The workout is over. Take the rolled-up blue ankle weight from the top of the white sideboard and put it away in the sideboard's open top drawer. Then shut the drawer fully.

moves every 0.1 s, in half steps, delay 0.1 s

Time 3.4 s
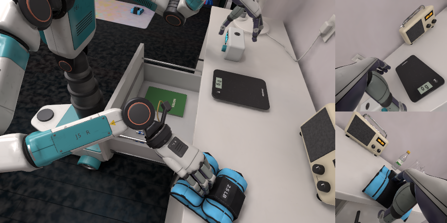C552 R528621290532592478578461451082t515501622i521599620m504599623r487598619l472594602e416593284 L568579397500600500402500521093t515510622i521397619m504395623r487394619l472399598e518591453

Rt500504500i500504499l500498501
Ri500504499l500496501
Rt500503500l500496502
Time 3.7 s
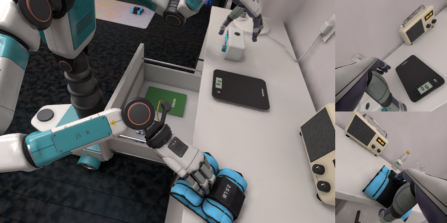C552 R528621290532592478578461451081t515504622i521601620m504599622r487599619l472593603e416593284 L568579397500600500402500521093t515510622i521397619m504395623r487394619l472399598e518591453

hold
Rt500502500l500501500
Rl500498501
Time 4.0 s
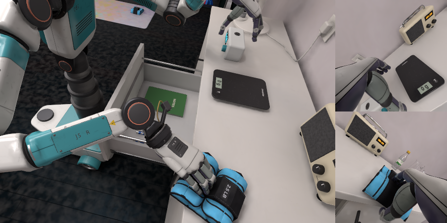C552 R528621290532592478578461451080t515506622i521603619m504599622r488599619l472589604e416593284 L568579397500600500402500521093t515510622i521397619m504395623r487394619l472399598e518591453

Rl500496501
hold
Rl500501500
Rt500497500i500499500r500499500l500507497
Rt500508500i500494502m500495501r500497501
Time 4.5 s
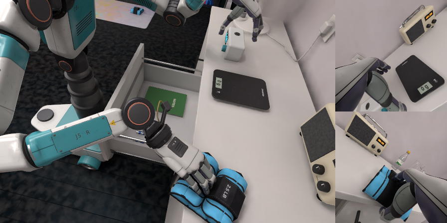C552 R528621290532592478578461451079t515507622i521602619m504599622r488599619l472589604e416593284 L568579397500600500402500521093t515510622i521397619m504395623r487394619l472399598e518591453

Rt501522498i500487503m500491501r500495501
Rt502536493i499481504m500487501r500493501l500501500
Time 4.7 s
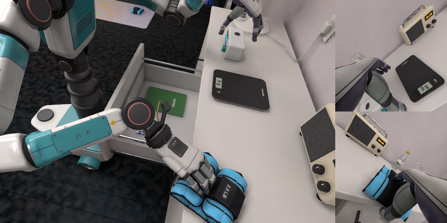C552 R528621290532592478578461451075t515509622i521600620m504599623r488598619l472594602e416593284 L568579397500600500402500521093t515510622i521397619m504395623r487394619l472399598e518591453

Rt502531493i499482503m500487501l500499501
Rt502531492i499482503m500485500r500494501
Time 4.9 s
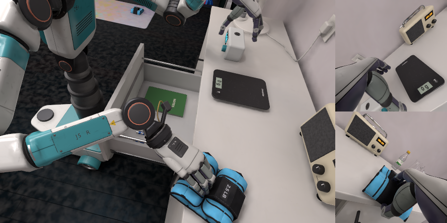C552 R528621290532592478578461451067t515515622i521597621m504597623r487597620l472595602e416593284 L568579397500600500402500521093t515510622i521397619m504395623r487394619l472399598e518591453

Rt502531491i500482502m500485499r500495501l500498501
Rt503532490
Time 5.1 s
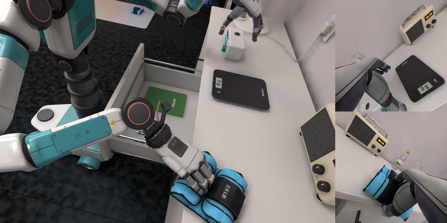C552 R528621291532592478578461451060t515518622i520593622m504593623r487593620l472593603e416592284 L568579397500600500402500521093t515510622i521397619m504395623r487394619l472399598e518591453

R501502498t503532489i500482501m500486498l500498501
Rl500498501 L500500500
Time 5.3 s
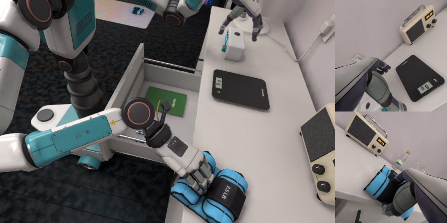C552 R528621291532592478578461451060t515518622i521592622m504592623r487593620l472592603e416592284 L568579397500600500402500520093t515510622i521397619m504395623r487394619l472399598e518591453

L500500500
hold
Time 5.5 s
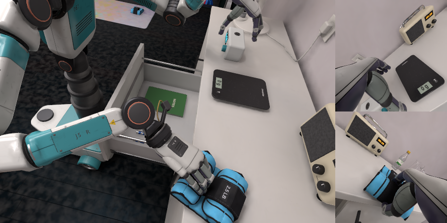C552 R528620291532592478578461451059t515518622i521592622m504591623r487592620l472591603e416592284 L568579397500600500402500521093t515510622i521397619m504395623r487394619l472399598e518591453

Rm501488499l500498501 L501500498
R501502498
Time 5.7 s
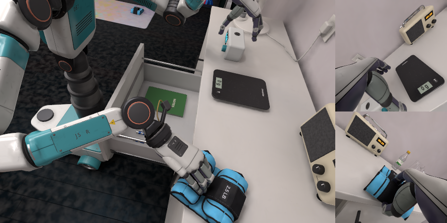C552 R528620291532592478578461451058t515518622i521591622m504591623r487592620l472591604e416592284 L568579397500600500402500521093t515510622i521397619m504395623r487394619l472399598e518591453

R501498498 L500500500
R501494498
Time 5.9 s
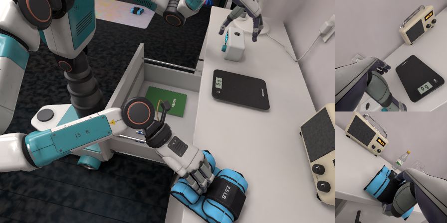C552 R528620291532592478578461451058t516518622i521591622m504591623r487592620l473589604e416592284 L568579397500600500402500521093t515510622i521397619m504395623r487394619l472399598e518591453

R503492497
R503490497
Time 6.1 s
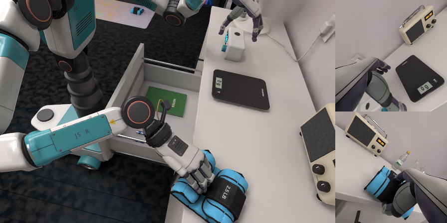C552 R528619291532592479578462451056t516520621i521591622m504591623r487592621l473589604e416592284 L568579397500600500402500521093t515510622i521397619m504395623r487394619l472399598e518591453

R501488498t502529491
R501484498t502532489i500480501m500485499l500498501
